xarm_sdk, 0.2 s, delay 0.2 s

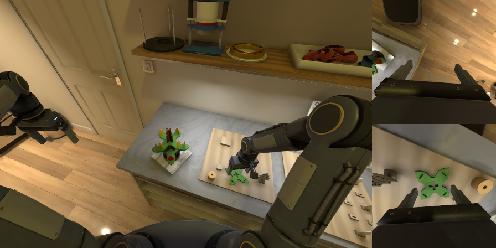R 384 -269 909, 0 0 -100, -9 100 0, 85. L 400 464 1163, 0 0 -100, 0 100 0, 110. Base. Camera 54 -1 1586, 70 -2 -71, -3 -100 0
right.set_servo_cartesian([383.6, -268.6, 908.6, 179.8, 0.3, -174.7])
right.set_gripper_position(658)
left.set_servo_cartesian([400.1, 463.7, 1163.1, 180.0, -0.1, 180.0])
left.set_gripper_position(850)
base.move(0.0, 0.0, 0.0)

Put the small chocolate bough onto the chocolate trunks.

right.set_servo_cartesian([382.7, -267.8, 897.7, 180.3, -0.4, -173.9])
right.set_gripper_position(640)
left.set_servo_cartesian([400.0, 463.6, 1163.2, 180.0, -0.1, 180.0])
base.move(0.0, 0.1, 0.0)
